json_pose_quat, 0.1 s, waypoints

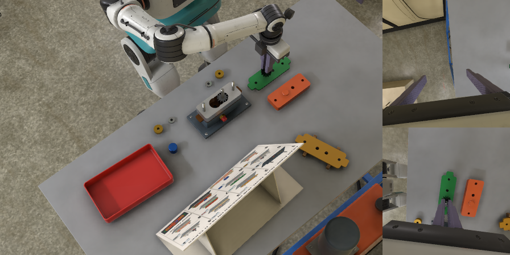R 442 25 981, 0 0 -100, 100 -5 0, 9. L 493 453 1059, 0 0 -100, 0 -100 0, 128. Base. Camera 1082 -727 2562, -36 24 -90, 65 76 -6
{"right": {"position": [0.442, 0.025, 0.981], "rotation": [0.000, 0.723, 0.691, 0.001], "gripper": 0.009}, "left": {"position": [0.493, 0.453, 1.059], "rotation": [0.000, -1.000, -0.001, 0.000], "gripper": 0.128}, "base": [0.000, 0.000, 0.000]}

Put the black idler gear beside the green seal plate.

{"right": {"position": [0.442, 0.025, 0.979], "rotation": [0.000, 0.720, 0.694, 0.000], "gripper": 0.000}, "base": [0.000, 0.000, 0.001]}
